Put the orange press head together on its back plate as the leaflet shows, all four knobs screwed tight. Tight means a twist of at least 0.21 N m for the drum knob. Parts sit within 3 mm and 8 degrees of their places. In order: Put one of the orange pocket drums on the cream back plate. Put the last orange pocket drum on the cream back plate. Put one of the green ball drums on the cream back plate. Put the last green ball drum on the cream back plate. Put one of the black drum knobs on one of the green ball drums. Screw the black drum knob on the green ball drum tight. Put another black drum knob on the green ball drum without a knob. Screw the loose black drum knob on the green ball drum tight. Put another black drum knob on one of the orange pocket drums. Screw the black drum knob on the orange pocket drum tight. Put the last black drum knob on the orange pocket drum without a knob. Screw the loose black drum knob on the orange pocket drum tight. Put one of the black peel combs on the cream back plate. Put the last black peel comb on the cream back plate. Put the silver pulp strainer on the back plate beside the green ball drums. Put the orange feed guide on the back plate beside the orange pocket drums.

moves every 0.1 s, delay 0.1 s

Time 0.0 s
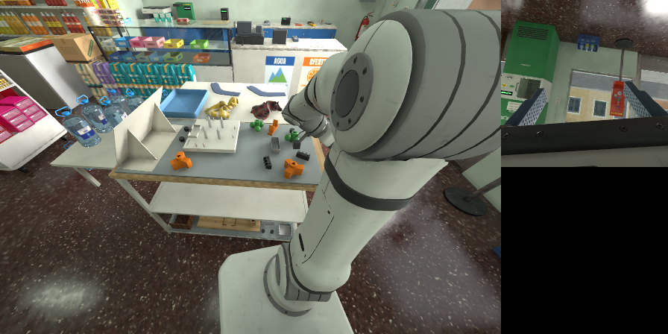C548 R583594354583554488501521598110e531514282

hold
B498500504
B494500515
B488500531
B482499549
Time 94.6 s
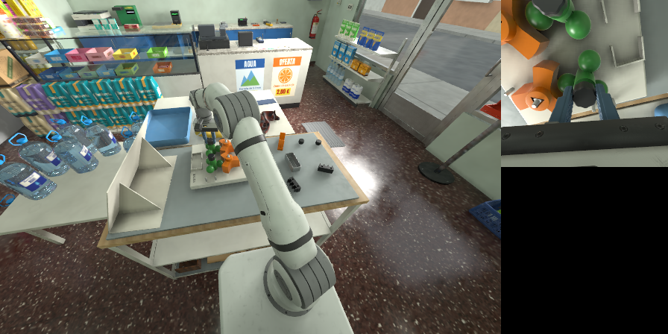C548 R449639418501600501400501502031e492553340

R499500500500510500500
R500500500500532500500
R500500500500552500500
R500500500500560500500
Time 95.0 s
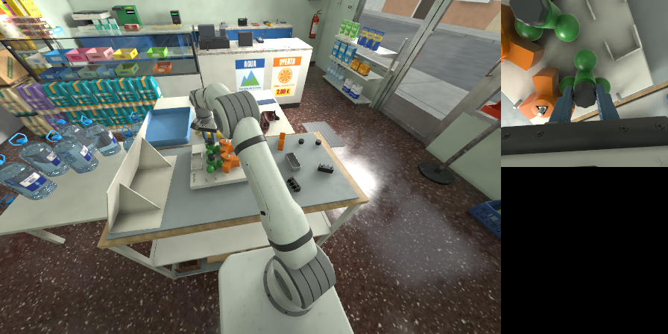C548 R449639418501600501405501532031e492553340

R500500500501561500500
R500500500501561500500
R500500500501561500500
R500500500501561500500
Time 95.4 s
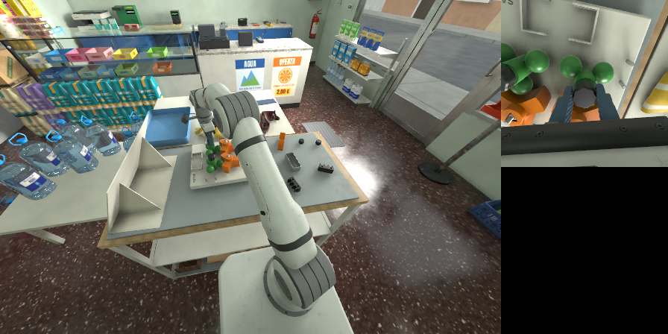C548 R449639418501600500465500594031e492554340

R500500500501561500500
R500500500501561500500
R500500500501561499500
R500500500501561499500
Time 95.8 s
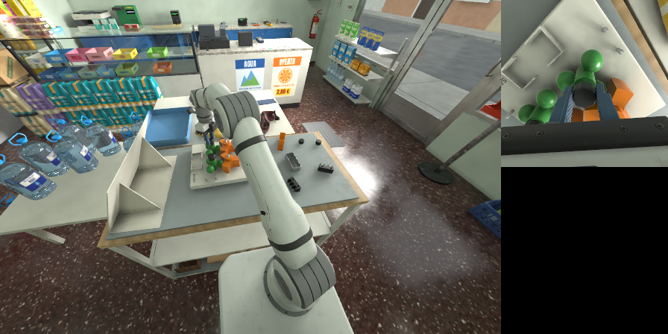C548 R449639418500600500551500586031e492554340

R500500500502561499500
R500500499501561499500
R500500499501561499500
R500500499500561499500
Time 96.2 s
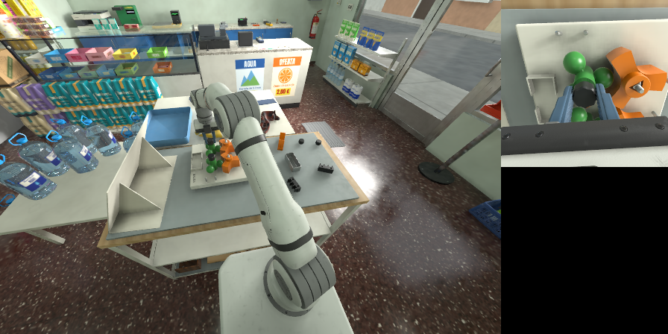C548 R449639418500600501599500514031e492553340

R500500499500561499500
R500500499500561499500
R500500499500560499500
R500500499500560499500
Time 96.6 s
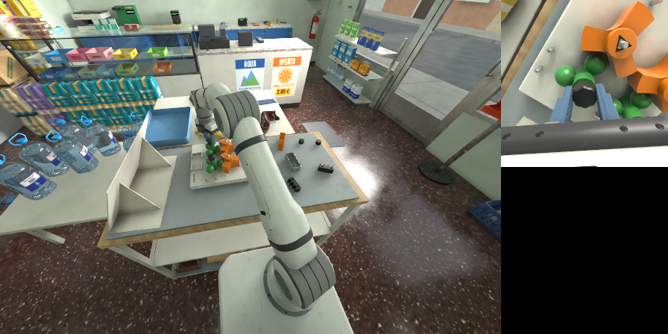C548 R449639418500600501573500432031e492553340

R499500499500561500500
R499500499500561500500
R499500499500561500500
R499500499500561500500
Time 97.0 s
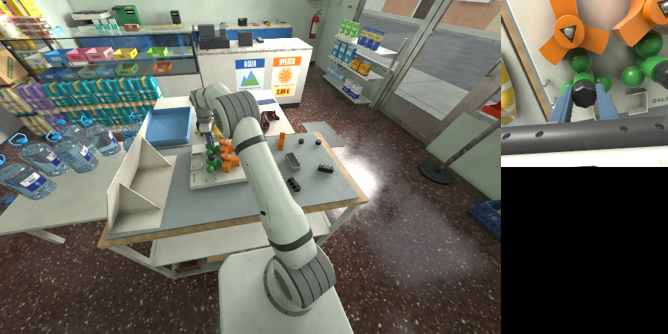C548 R449639418501600501494501400031e492553340

R499500500500555500500
R499500500501541500500
R499500500501525500500
R499500500500511500500
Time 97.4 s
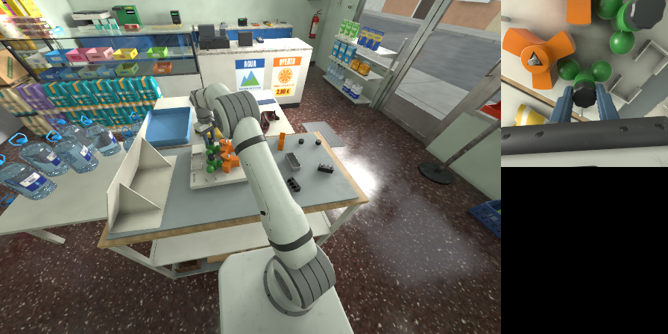C548 R449639418500600501431501428031e492554340

hold
hold
R499500500500500500515
R499500500500500500510
hold
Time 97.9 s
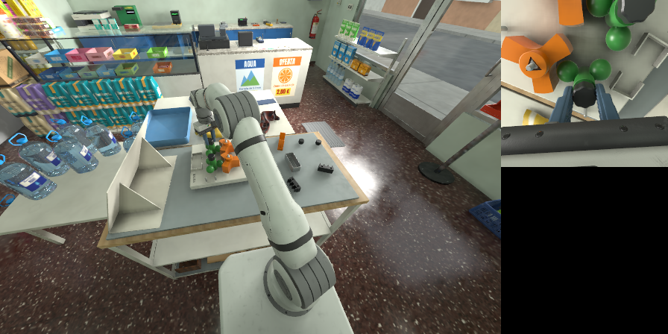C548 R449639418500600500427501432031e492554340

hold
hold
hold
hold
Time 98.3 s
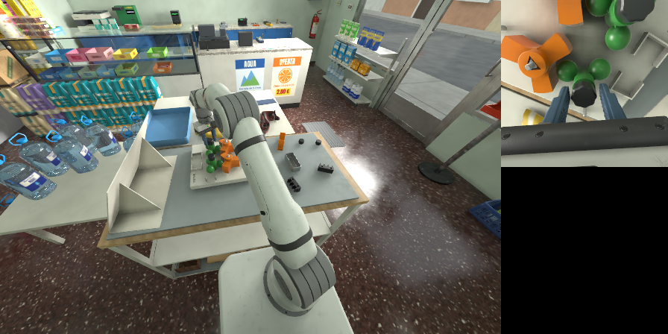C548 R449640418500600500427501432041e492554340

hold
R501500500500490500500
R501500500500468500500
R500500499500449500500
R500499499500440500500
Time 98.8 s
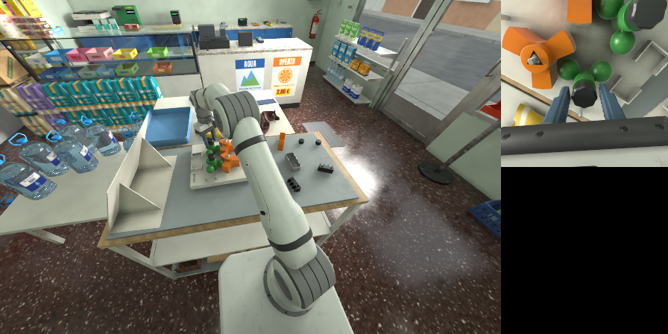C548 R449640418501600500442501419041e492554340

R500499500500439500500
R500500500500439500500
R500500500499439500500
R500499500499439500500
